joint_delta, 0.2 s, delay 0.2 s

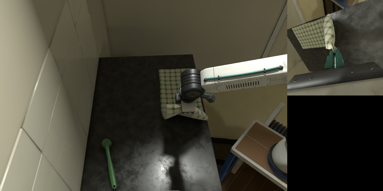R joints 54 6 105 -17 68 -3, 487 -477 260, -19 -19 -96, 68 68 -27, 6. Camera 1033 -153 1096, -44 -46 -77, -69 72 -3

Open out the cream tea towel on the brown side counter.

R412514554437467630498
